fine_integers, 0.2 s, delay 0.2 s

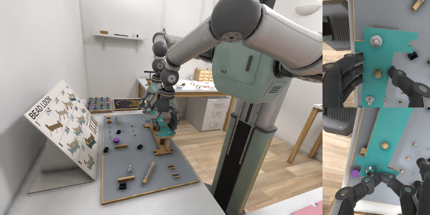R 383 -274 131, 9 2 -100, 96 27 9, 0, tips 0 0 140, 23 78 145, 0 8 147, -23 78 145. L 407 -80 111, 0 0 -100, 99 -13 0, 37, tips 0 28 145, 23 -26 147, 0 -27 147, -23 -27 146. Camera 720 466 456, -43 -82 -37, -90 43 9
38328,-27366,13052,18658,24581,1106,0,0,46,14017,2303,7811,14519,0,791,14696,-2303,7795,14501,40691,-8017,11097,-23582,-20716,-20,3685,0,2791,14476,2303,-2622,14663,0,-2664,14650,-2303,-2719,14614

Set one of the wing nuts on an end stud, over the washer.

38118,-27388,12960,19077,24271,1070,51,0,188,13998,2303,7782,14532,0,-929,13806,-2303,7768,14512,40794,-8004,11029,-23488,-20885,-10,2225,0,1258,13945,2303,-1735,14462,0,-1763,14449,-2303,-1759,14402
